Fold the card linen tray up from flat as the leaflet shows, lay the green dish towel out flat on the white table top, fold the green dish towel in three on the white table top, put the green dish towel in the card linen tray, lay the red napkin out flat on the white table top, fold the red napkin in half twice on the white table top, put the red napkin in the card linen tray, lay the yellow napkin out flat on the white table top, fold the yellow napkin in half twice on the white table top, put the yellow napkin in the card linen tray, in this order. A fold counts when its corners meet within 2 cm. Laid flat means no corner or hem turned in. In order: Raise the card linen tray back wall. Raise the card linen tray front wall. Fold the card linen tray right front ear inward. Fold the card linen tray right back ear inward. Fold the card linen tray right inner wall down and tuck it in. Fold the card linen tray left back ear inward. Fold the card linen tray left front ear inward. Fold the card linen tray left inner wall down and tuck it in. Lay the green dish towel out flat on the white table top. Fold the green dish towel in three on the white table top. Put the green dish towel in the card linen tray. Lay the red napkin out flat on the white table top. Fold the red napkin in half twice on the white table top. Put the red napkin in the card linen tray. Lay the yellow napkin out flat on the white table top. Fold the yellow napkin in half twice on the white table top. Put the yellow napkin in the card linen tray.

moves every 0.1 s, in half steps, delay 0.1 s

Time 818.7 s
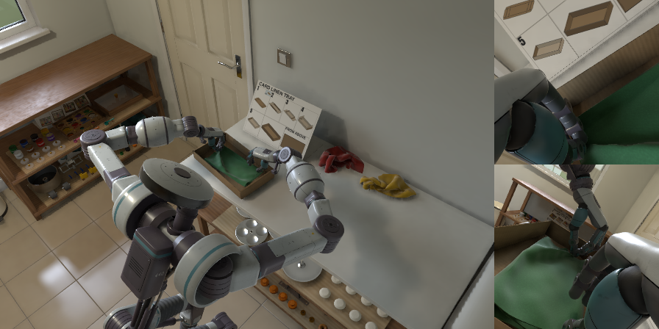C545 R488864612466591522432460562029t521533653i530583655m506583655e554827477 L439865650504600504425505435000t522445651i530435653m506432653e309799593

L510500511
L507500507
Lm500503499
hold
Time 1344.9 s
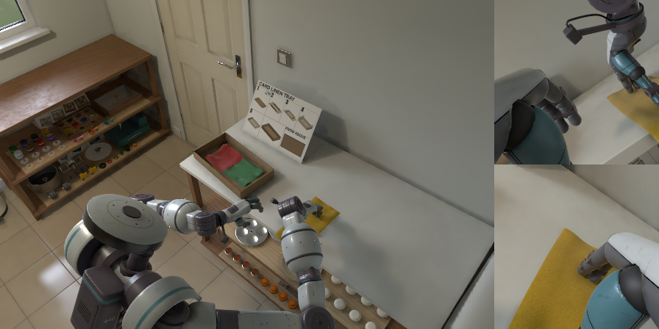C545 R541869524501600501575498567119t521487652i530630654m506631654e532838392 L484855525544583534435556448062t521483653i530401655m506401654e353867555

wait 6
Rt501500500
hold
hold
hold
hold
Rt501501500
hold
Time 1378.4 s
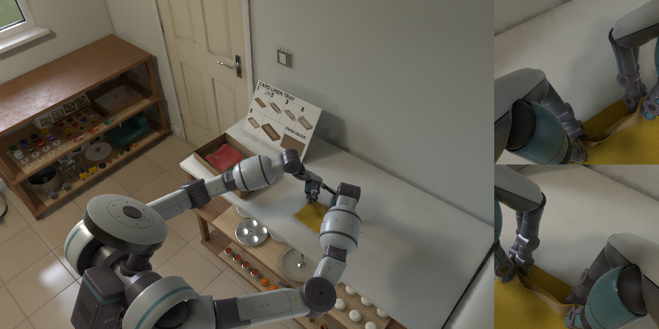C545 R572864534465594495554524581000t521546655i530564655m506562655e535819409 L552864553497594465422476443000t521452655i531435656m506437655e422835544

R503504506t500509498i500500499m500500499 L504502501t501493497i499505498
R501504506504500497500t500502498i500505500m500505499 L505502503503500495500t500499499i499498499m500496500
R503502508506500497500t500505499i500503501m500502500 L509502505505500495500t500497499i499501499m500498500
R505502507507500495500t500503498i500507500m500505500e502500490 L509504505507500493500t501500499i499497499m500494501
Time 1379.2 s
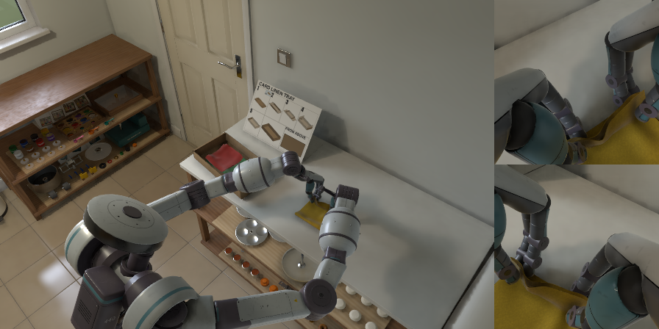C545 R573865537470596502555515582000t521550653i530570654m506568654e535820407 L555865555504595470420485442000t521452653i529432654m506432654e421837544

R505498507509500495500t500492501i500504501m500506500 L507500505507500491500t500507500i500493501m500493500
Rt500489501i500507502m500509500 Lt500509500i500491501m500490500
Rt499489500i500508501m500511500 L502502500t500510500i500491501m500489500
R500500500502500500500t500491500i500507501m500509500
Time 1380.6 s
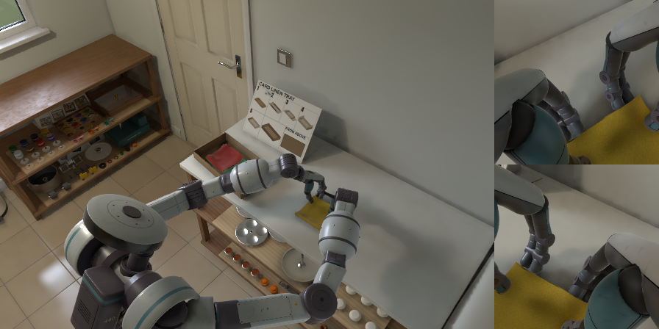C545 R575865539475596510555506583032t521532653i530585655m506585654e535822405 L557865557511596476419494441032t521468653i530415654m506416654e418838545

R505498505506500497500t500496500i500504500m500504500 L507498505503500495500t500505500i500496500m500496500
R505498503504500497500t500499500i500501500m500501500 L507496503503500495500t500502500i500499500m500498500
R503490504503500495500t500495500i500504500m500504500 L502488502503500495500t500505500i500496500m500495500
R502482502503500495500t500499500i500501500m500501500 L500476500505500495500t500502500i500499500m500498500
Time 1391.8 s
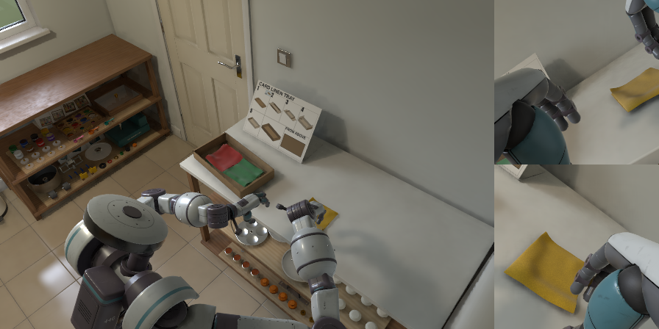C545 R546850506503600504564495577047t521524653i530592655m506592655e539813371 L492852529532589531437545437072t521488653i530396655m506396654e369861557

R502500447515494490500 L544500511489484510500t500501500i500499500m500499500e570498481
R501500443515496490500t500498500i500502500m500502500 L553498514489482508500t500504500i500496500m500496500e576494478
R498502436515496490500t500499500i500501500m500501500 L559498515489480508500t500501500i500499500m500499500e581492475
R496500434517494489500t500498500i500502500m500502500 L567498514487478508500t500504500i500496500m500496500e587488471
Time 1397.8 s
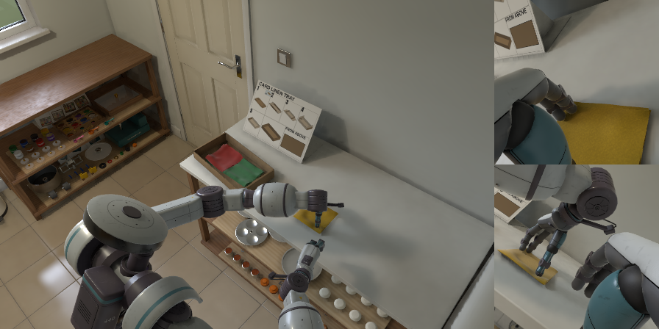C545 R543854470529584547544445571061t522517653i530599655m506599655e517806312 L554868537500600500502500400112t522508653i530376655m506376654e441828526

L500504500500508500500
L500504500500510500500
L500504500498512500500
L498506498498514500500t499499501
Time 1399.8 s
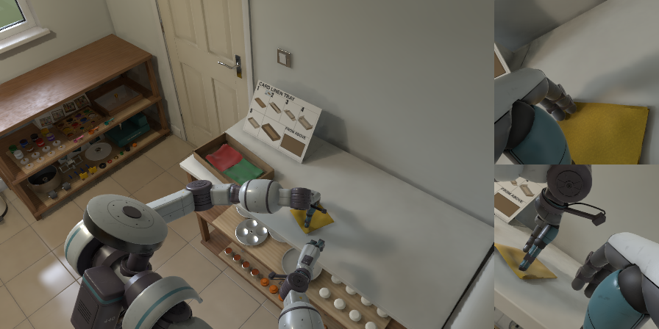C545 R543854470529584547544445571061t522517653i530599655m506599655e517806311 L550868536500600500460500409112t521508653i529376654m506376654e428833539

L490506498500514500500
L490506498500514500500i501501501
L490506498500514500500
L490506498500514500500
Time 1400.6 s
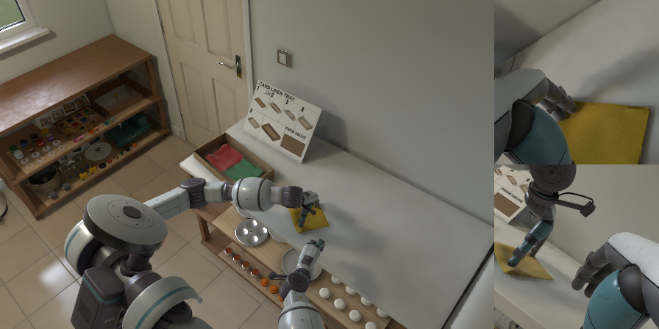C545 R543854470529584547544445571061t522517653i530599655m506599655e517806311 L546868535500600500443501418112t521508653i530375655m506376654e420835545

L488506498500514500500
L488504498500514500500t499500500i499501499
L490504498500514500500
L490506498500514500500t499500500
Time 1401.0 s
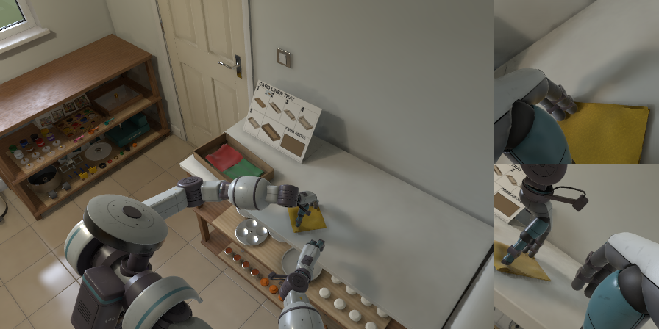C545 R543854470529584547544445571061t522517653i530599655m506599655e517806311 L544868535501600500435501424111t522508653i530377655m506376654e417835548

L490506500500514500500i500499500
L490504500500514500500
L490504498500514500500
L490506498500514500500
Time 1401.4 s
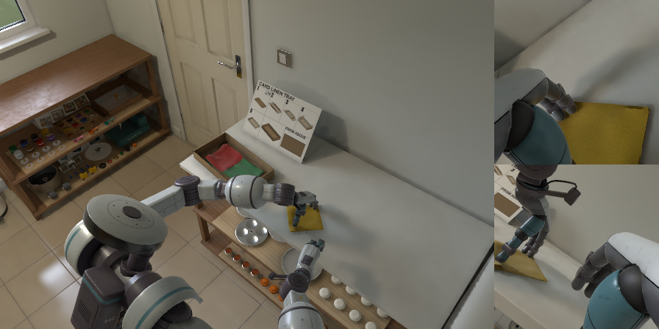C545 R543854470529584547544445571061t522517653i530599655m506599655e517806311 L542868535500600500428500430112t522508653i529376654m506376654e414836550

L490506498500514500500
L490506498500514500500i501500501
L490506498500514500500
L490504498500514500500
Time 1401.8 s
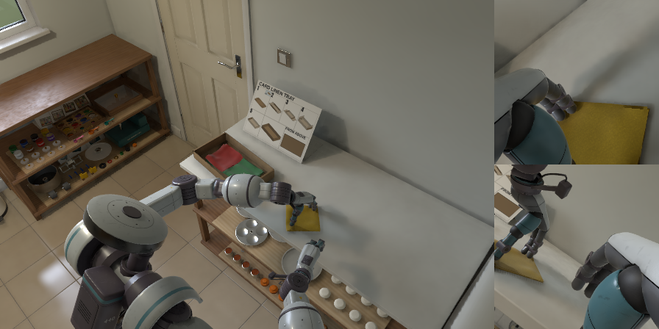C545 R543854470529584547544445571061t522517653i530599655m506599655e517806311 L540868534500600500422500437112t521508653i530376654m506376654e410836552

L490506500500514500500
L490506498500514500500
L491506497500512500500
L494506499498510500500i500502500
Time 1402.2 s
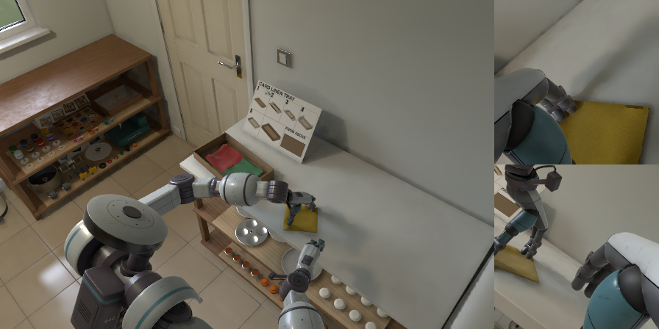C545 R543854470529584547544445571061t522517653i530599655m506599655e517806311 L538868534500600500416500445112t521508653i530375655m506376654e407837554

L496504501t499500500
hold
L498504500500502500500
hold
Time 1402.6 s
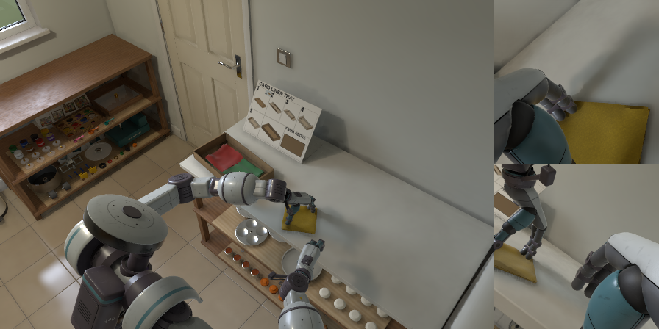C545 R543854470529584546544445571061t522517653i530599655m506599655e517806311 L537868534500600500414500449112t521508653i530376655m506376654e406837555

Li499501500
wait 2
L498506498500504500500
L496506499500508500500
L494504499500512500500
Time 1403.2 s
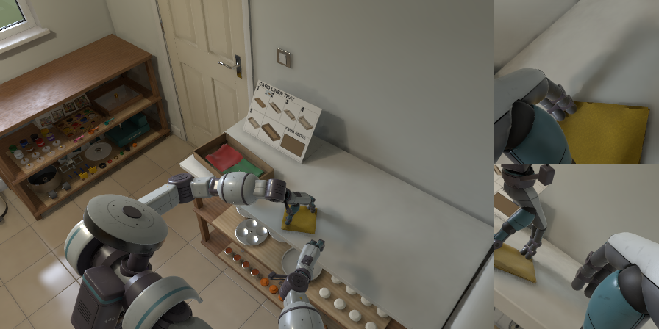C545 R543854470529584547544445571061t522517653i530599655m506599655e517806311 L537868534500600500413500450112t521508653i529376654m506376654e405837555

L492504499500514500500
L491504497500516500500i501501500
L491506497500516500500
L494504499500518500500
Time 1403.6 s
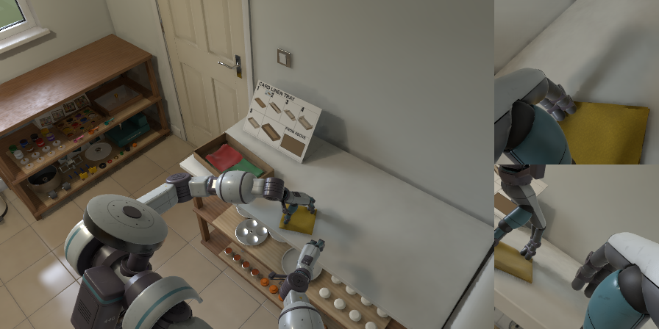C545 R543854470529584547544445571061t522517653i530599655m506599655e517806312 L535868533500600500409500458112t521508653i529376654m506376654e403837556

L494504499500518500500i500500501m500500501
L494506499500516500500i500500501
L496506499500516500500
L496506499498518500500
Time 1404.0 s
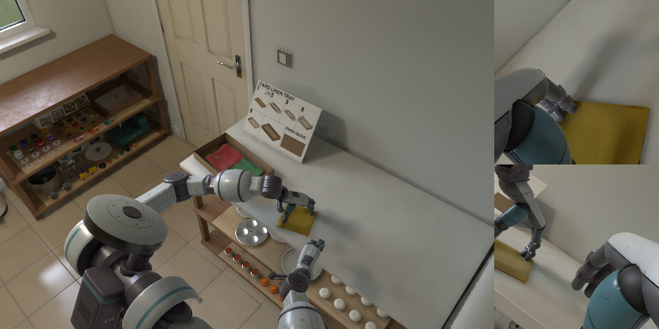C545 R543854470529584547544445571061t522517653i530599655m506599655e517806312 L534868533500600500405500469112t521508653i530376655m506376655e401837557

L498504498498518500500m500500499
L498506500500516500500
L498506500500516500500
L498504500500516500500
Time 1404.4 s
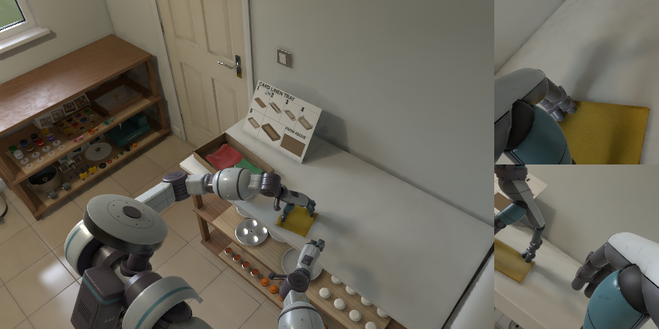C545 R543854470529584547544445571061t522517653i530599655m506599655e517806311 L534868533500600500402500480112t521508653i530376655m506376654e399837558

L498504498498518500500
L500504498498518500500i501501499
L500506500500518500500
L500504500500516500500
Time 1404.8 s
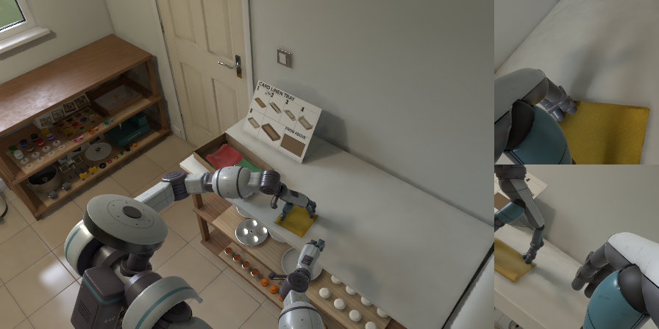C545 R543854470529584547544445571061t522517653i530599655m506599655e517806311 L533868533500600500400500492112t521508653i530376655m506376654e398837559

L500504500500516500500
L500504500500516500500
L500504500500518500500
L500504500500518500500i499500501m500500501
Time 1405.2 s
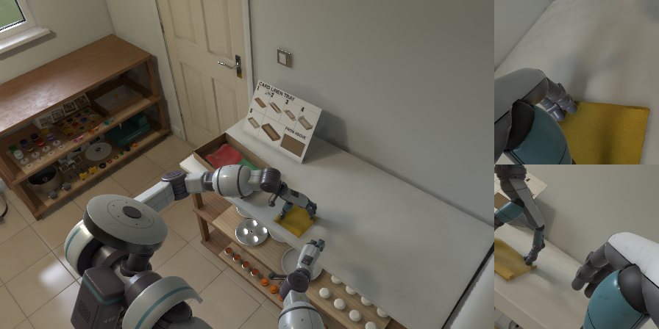C545 R543854470529584547544445571061t522517653i530599655m506599655e517806311 L533868533500600500400500503112t521508653i530377654m506376654e398836559

L500504500500518500500
L500504498498516500500
L500506498498516500500t500499500
L500506498500516500500
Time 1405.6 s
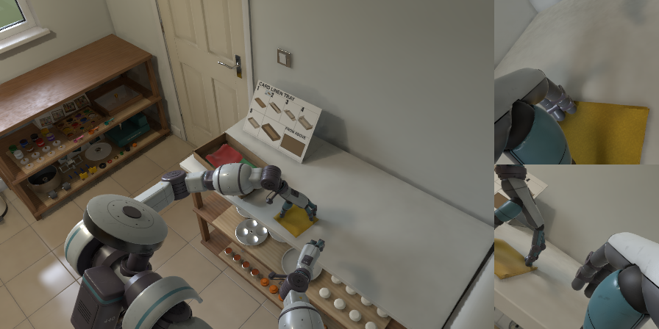C545 R543854470529584547544445571061t522517653i530599655m506599655e517806312 L533868533500600500401500515112t521508653i529376655m505376655e398836559

L500504498500518500500m501501500
L500504498500518500500
L500506500500518500500i501500500
L500504500500516500500
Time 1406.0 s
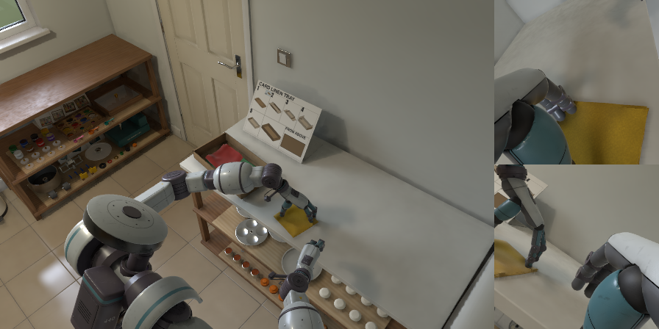C545 R543854470529584546544445571061t522517653i530599655m506599655e517806312 L533868533500600500404500526112t522508653i529376655m506376655e399836559

L500504500498516500500
L500504500500518500500
L500504500500518500500t499499501
L500504500500516500500
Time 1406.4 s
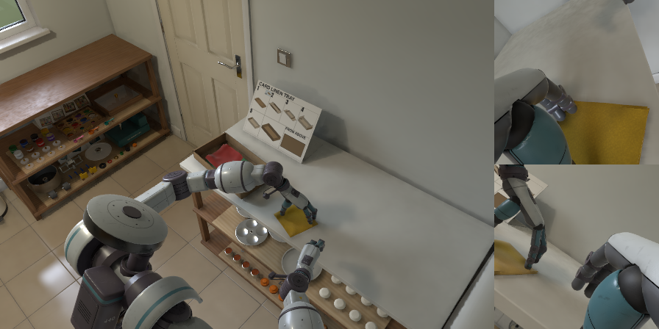C545 R543854470529584546544445571061t522517653i530599655m506599655e517806312 L533868532501600500407501537112t522508653i530376655m506376655e400836558

L500506500500516500500t498499501
L500506500500518500500
L500504500500518500500
L500504500498518500500t499500500
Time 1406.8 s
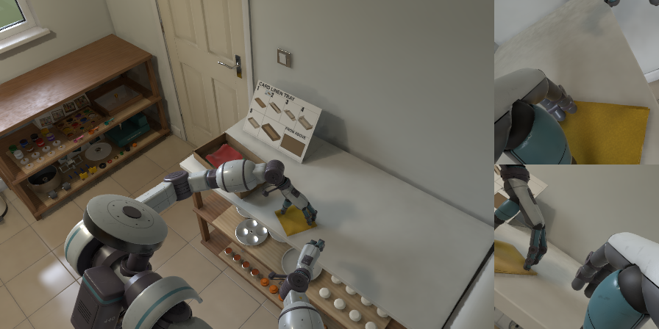C545 R543854470529584546544445571061t522517653i530599655m506599655e517806312 L533868533501600500412500548111t521508654i530376655m506376655e402836558

L500504498498516500500t500497501i500503501m500501500
L500506500500516500500t500493502i500505501m500502500
L500506500500516500500t500491502i500506501m500503500
L500504500500518500500
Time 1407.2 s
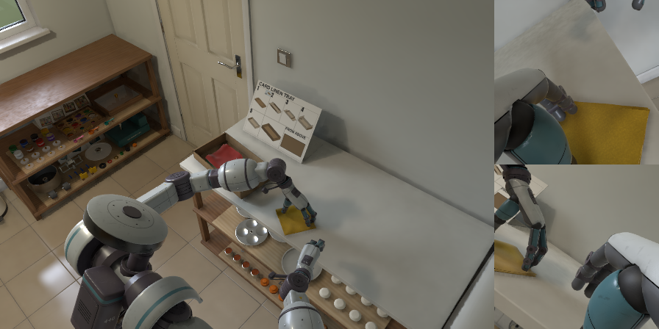C545 R543854470529584546544445571061t522517653i530599655m506599655e517806312 L533868532501600500418501558109t522507654i530378655m506377655e404835557

L500506500500516500500
L500506500500514500500t499497500i500501500
L500506500500512500500t499500500i500499500
L500506500500510500500t499502499
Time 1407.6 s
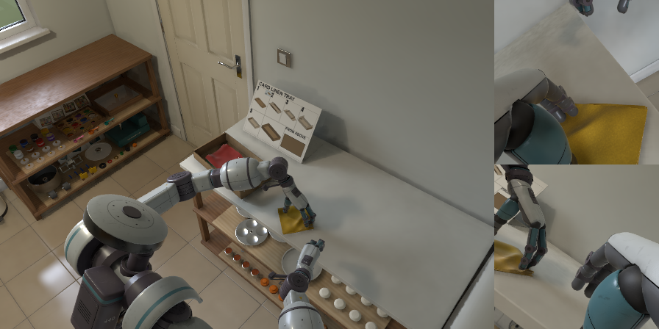C545 R543854470529584546544445571061t522517653i530599655m506599655e517806312 L533868533500600500425500566101t523501655i530382656m506379655e406835556

Lt499503499i500498500m500499500
L500506500498502500500i500499499
Lt499503499i500499499
hold
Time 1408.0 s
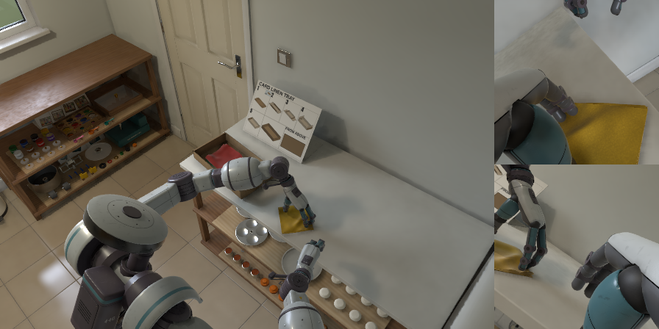C545 R543854470529584546544445571061t522517653i530599655m506599655e517806312 L533868532500600500428500569104t522504654i530380656m506379655e407835555

hold
L500484500i500499500
L500464500t500501500i500498500m500499500
L500462500500494498500t500502500i500497500m500497500
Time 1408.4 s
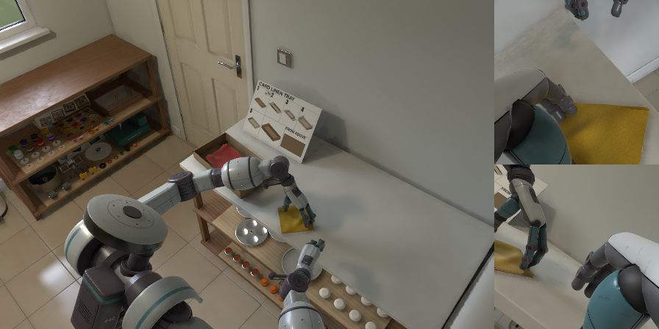C545 R543855470529584546544445571061t522517653i530599655m506599655e517806311 L533866532500600500428500569107t522506654i530379655m506378655e407834555

L498476500497488496500m500498500
L496486501497482494500
L494490499497478492500i500502500m500501500
L493492497497474492500i500501500m499500500
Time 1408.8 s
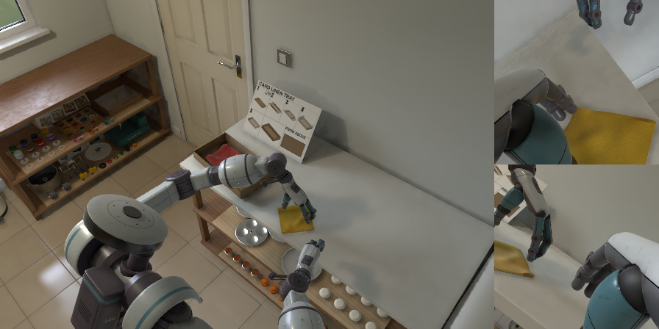C545 R543854470529584547544445571061t522517653i530599655m506599655e517806311 L532861532503600499421503562111t522508654i530376655m506376655e405833557

L491492495497472492500t500496501i500503501m500501500
L489492494497472490500t500499500i500502500m500502500e458510517
L487492494497470490500t500498500i500504500m500504500
L485494494495468491500t500499499i500502499
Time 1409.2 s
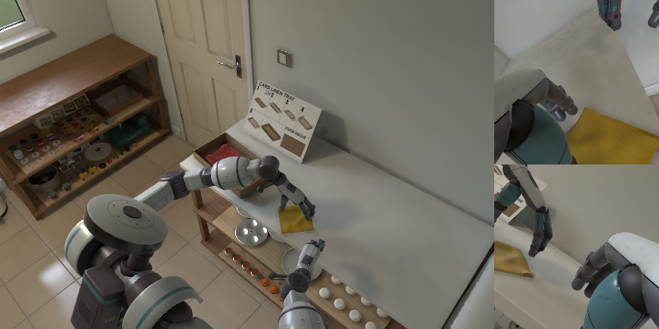C545 R543854470529584547544445571061t522517653i530599655m506599655e517806311 L531859532509600498411509545107t522506654i530380655m506378655e397836560

L485498492495468491500t500498500i500502500m500504500
L485500492494466489500t500497500
L484498490496464488500t499500500m500500499
L484500486498464486500t500496501i500503501m500501500
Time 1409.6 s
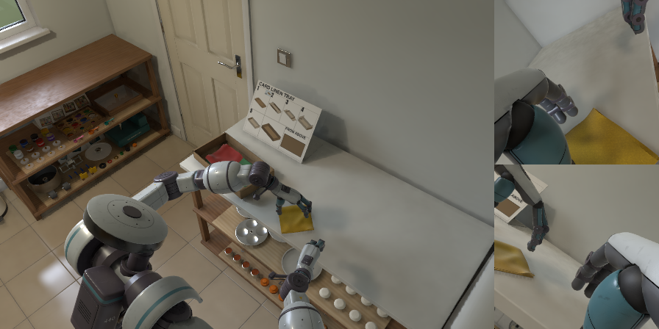C545 R543854470529584547544445571061t522517653i530599655m506599655e517806311 L528859530517599497404517521101t522503654i530382655m506382655e389840562

L483500484502466484500t500500499i500502500m500503500
L483506482504466483500t500498499i500502499m500504500
L483506482505466483500i500501499m500505500
L485508482507468481500t500496500i500503500
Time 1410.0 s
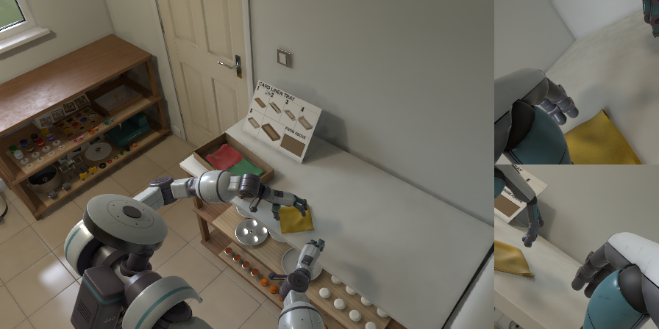C545 R543854470529584547544445571061t522517653i530599655m506599655e517806311 L525859527528596503404528497096t522501653i530385655m506385654e382847561

L485510482509468480500t500497500i500501500m500501500e486550476
L485512482507468483500t500494501i500504500m500502500
L487512482507470483500t500497500i500502500m500503500
L487516482507470483500t500499500i500499500m500501500
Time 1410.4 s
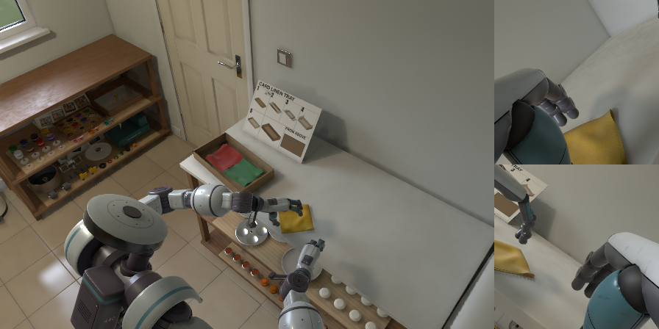C545 R543854470529584547544445571061t522517653i530599655m506599655e517806312 L522860524539591514412541477089t522497654i530388655m506388654e378858556

L487518482508472485500t500497500i500502500m500501500
L485518482508472487500t499500500i500501500m500501500
L487518484506474487500t500497500i500504500m500504500
L491522483506476487500i500501500m500501500e506542461
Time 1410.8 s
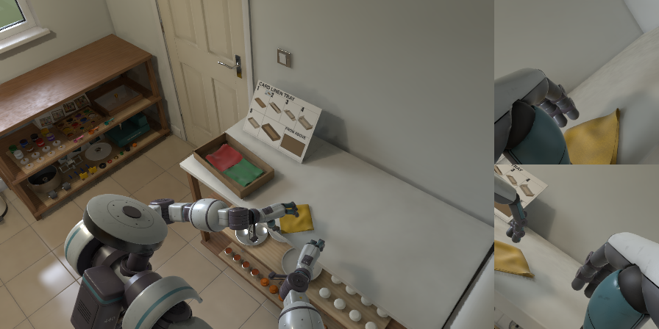C545 R543854470529584547544445571061t522517653i530599655m506599655e517806312 L519862521545585526423552463082t519492653i530389655m506390654e378869548

L493526483506478489500t504498500i500504500m500503500e508538462
R502502502 L495530483506478489500t505495500i500507500m500505500e508540458
L495532483504478489500t506499501i500507500e508542456
L498534484504478489500t506511501i500501500m500501500e506540457
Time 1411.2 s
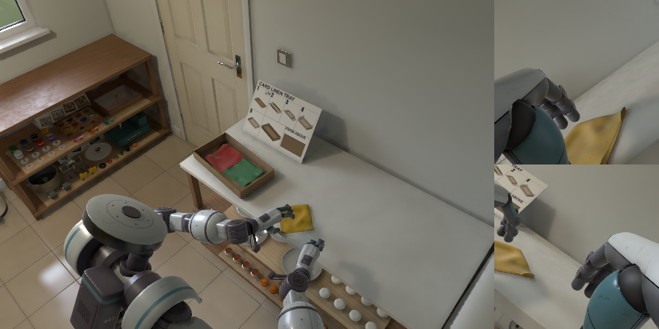C545 R543854470529584546544445571061t522517653i530599655m506599655e517806312 L517864518547581536434559453063t517478652i530395655m506394654e379876541

L498532486504482489500t506518501m500499500
L500530490503488493500t507523501
Lt508528501
Lt509531501
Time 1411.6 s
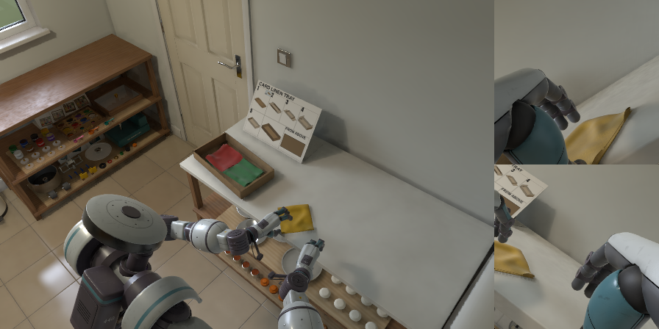C545 R543854470529584547544445571061t522517653i530599655m506599655e517806312 L516865517549576543444565448055t517470651i530395655m506395654e380882534

Lt511534501
L506526497500500502500t511537500
L506526497t511539500
L504520497t510541499
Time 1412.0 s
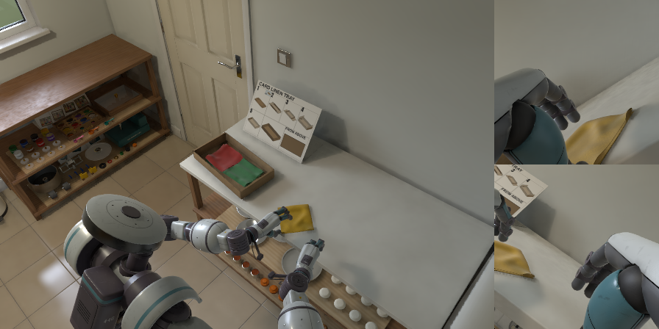C545 R543854470529584547544445571061t522517653i530599655m506599655e517806312 L516864517549576543444565448059t520474651i530395655m506395654e381882534

L502512498t509541498
L500504498t510541497
L500500498t509540495
L500494502t499513497
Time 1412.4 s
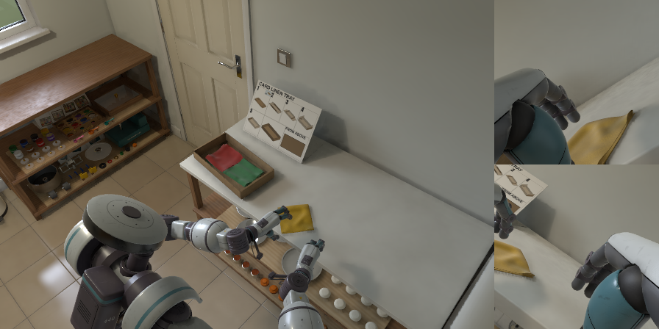C545 R543855470529584546544445571061t522517653i530599655m506599655e517806312 L515863516548577542443564448093t529508652i530395655m506395654e381882534

L498486500500500502500t492494502e509490507
L495492493498498502500t491483504i500503500m500501500e509494503
L492496487499498504500t494489503i500499500m500499500
L491500483497498505500t498490501
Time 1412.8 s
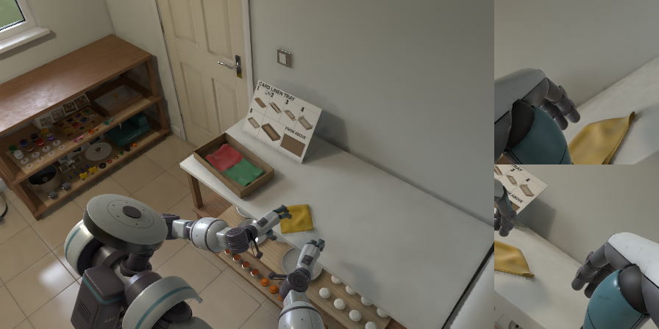C545 R543854470529584546544445571061t522517653i530599655m506599655e517806312 L515861516547577542443563447090t523505653i530396655m506395654e382881535

L491500481t499491500
L494500487t500489500m500499500
Lt500499500i500502500m500501500
Lt499500500i500499500m500499500
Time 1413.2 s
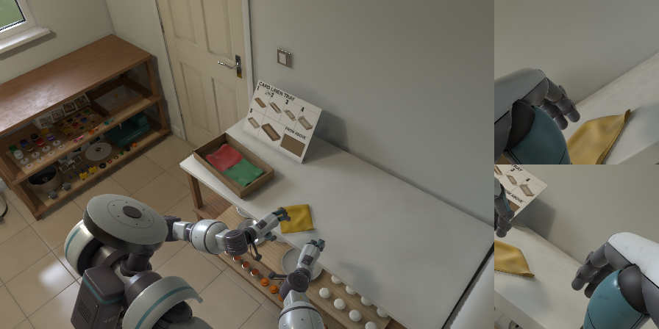C545 R543854470529584546544445571061t522517653i530599655m506599655e517806312 L513861513545579542443562446079t522494653i530394655m506394654e383882533

Lt500498500i500499500
Li500501500m500501500
Lt500493500i500504500m500502500
Lt500499500i500499500m499500500
Lt500499500i500498500m500499500
hold
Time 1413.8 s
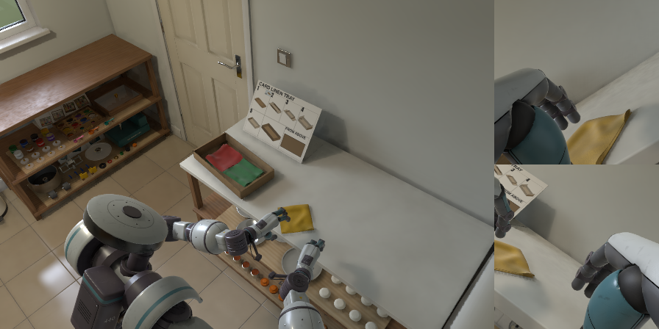C545 R543854470529584546544445571061t522517653i530599655m506599655e517806312 L513861513545579542443562446075t522490653i530395655m505394654e383882533

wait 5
L500508498500498500500
L500516498t500501500i500499500m500499500
L502520498
L502522500m500499500
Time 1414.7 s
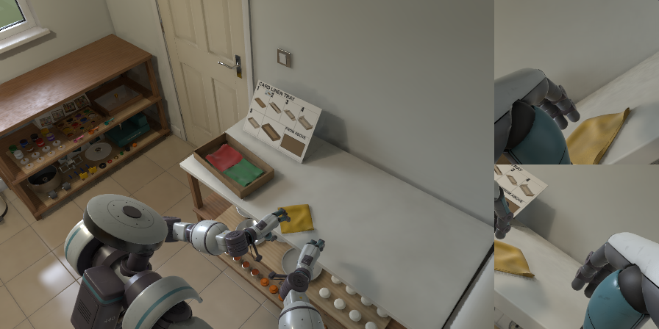C545 R543854470529584546544445571061t522517653i530599655m506599655e517806312 L513863513545579542443562446077t522490653i530393655m506393654e383883532

L502524500500498500500t500501500e493504497
L500528500e493504497
L502528500
L500530500
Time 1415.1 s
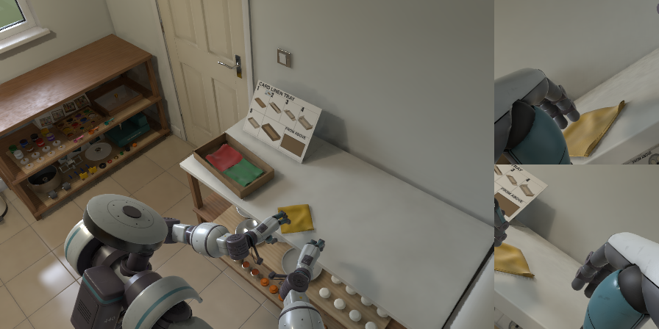C545 R543854470529584546544445571061t522517653i530599655m506599655e517806312 L513868513545579543444562445078t522491653i530393655m506393654e382884531

L500524502
L501524504
L502520502
L502518502
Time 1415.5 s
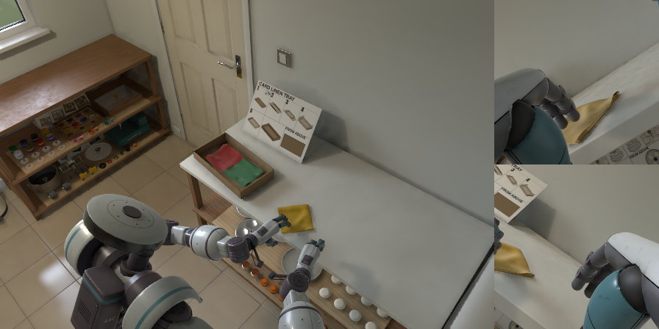C545 R543854470529584546544445571061t522517653i530599655m506599655e517806312 L514873513545579543444562445078t522491653i530393655m506393654e379886530

hold
L500504500
hold
hold
hold
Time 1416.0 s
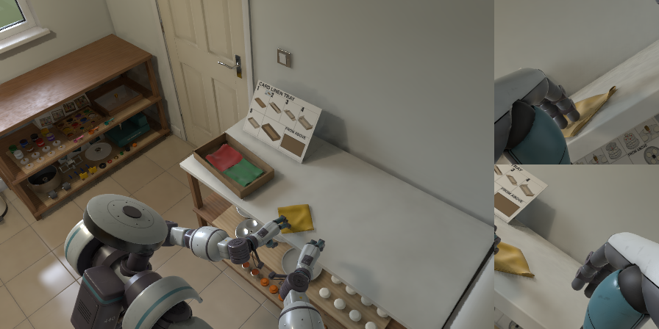C545 R543854470529584546544445571061t522517653i530599655m506599655e517806312 L514875513545579543444562445078t522491653i530393655m506393654e379887530

L500504500
L500506500
L500506500
hold
L500504500
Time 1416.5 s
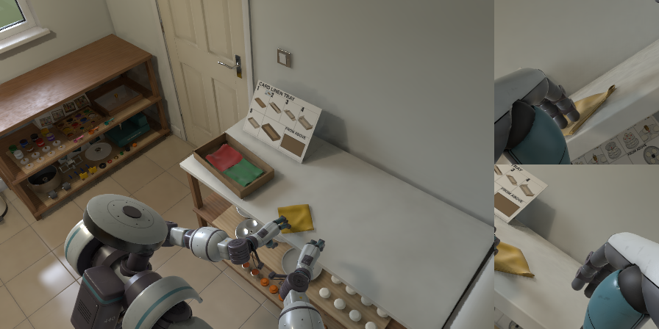C545 R543854470529584546544445571061t522517653i530599655m506599655e517806312 L514876513545579543444562445078t522491653i530393655m506392654e378887530

hold
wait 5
L500502500
L497504496
L495502495
